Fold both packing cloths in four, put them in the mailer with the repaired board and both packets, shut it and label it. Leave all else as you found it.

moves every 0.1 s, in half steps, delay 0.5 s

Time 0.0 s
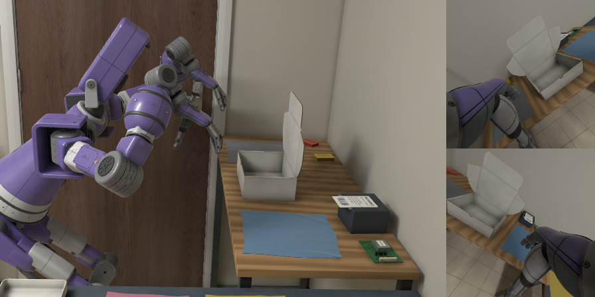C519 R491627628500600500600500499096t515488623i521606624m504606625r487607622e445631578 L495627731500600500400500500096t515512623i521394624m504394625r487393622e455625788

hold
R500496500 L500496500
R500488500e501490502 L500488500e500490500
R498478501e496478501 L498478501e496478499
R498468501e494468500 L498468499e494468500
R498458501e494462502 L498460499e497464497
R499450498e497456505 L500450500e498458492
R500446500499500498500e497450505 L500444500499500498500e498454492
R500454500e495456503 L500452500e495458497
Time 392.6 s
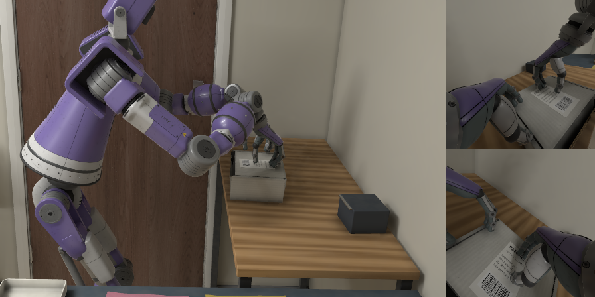C519 R545656683485599506597514519039t515519624i521574625m504573624r487575622e494629613 L541656713493588453407512535060t515491624i521416625m504416625r488415622e453635763

R475508500m501499501
R475508500 Lr497499501
R480508501
R482506501m500499501
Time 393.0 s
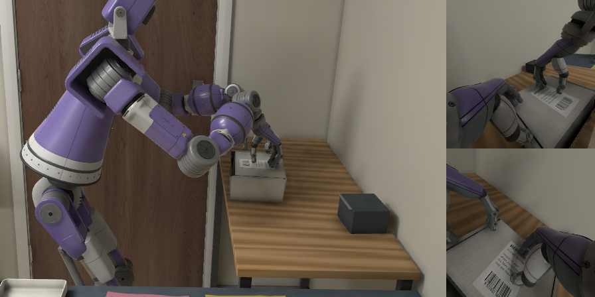C519 R544655683485599506597513519041t515519624i521575625m503576625r487575622e493630613 L541656713493588453407512535060t515491624i521416625m504416625r487415621e453635763

R488506501m500498501
hold
Rm500499500 Lr497499501
Rm500499500
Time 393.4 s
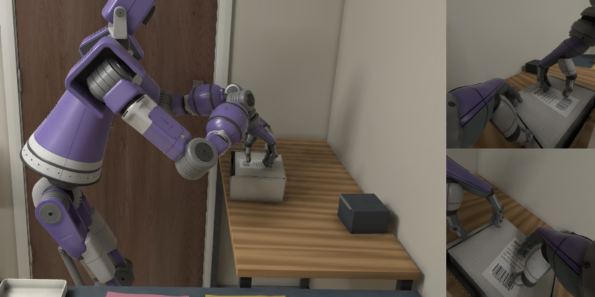C519 R539655683485599505597514519041t515519624i521575625m504576626r487575622e492631612 L541656713493588453407512535060t515491624i521416625m504416625r487415621e453635763

hold
R498508501497500503500
R499508502492500502500
R497508503490500501500
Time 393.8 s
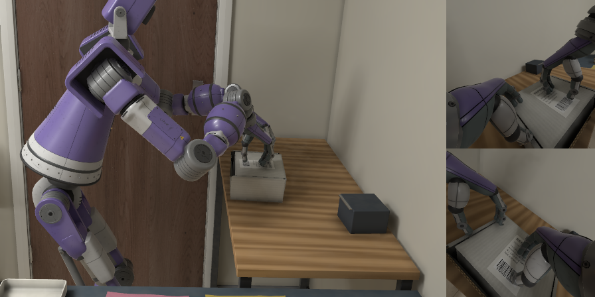C519 R537655683485599505597514519040t515519624i521575625m504574626r487575622e491632612 L541656713493588453407512535060t515491624i521416625m504416625r487415621e453635763

R490510503488500501500
R485510500486500504500
R479510497486500504500m500501500 Lr498499501
R472510497488498503500i500497500
R470510496i500496500
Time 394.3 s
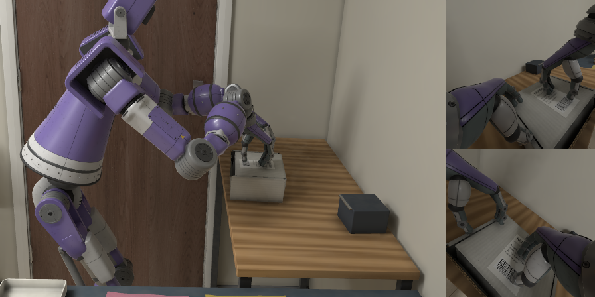C519 R537655683485599502597515518040t515519624i521575625m504574625r487575622e492631613 L541656713493588453407512535060t515491624i521416625m504416625r487415622e453635763

R470508496i500495500
R470506497
R469506502
R469506502
